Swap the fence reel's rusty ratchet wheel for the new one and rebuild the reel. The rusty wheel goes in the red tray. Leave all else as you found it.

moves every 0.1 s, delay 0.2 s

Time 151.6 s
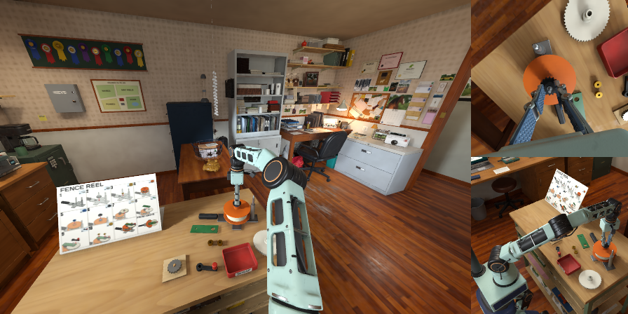C523 R502636426500600500499500400025e533554344

R500498500
R500495501
R500494500
R500495500
R500496500
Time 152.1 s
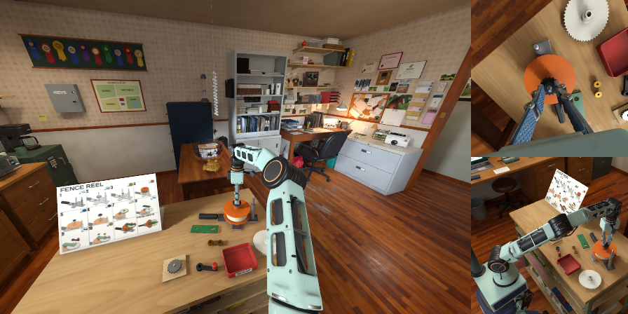C523 R502635426500600500499500400025e533554344

R500496500
hold
hold
hold
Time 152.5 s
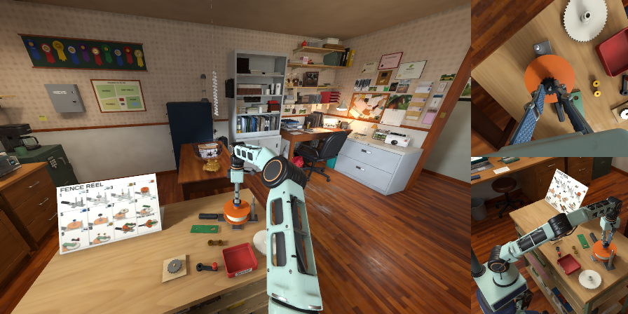C523 R502633426500600500499500400025e532553344

R500496500
R500492500
R500488500
R500486500
R500486500
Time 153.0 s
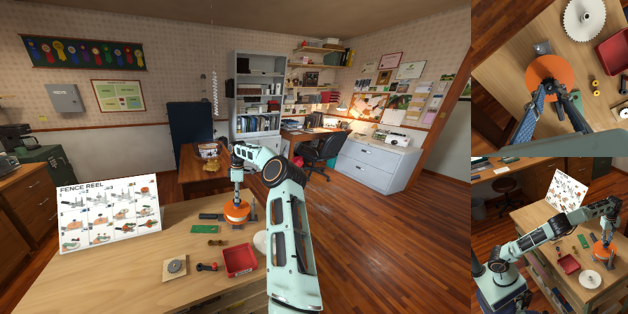C523 R502631426500600500499500400025e532552343

R500486500
R500490500
R500494500
hold
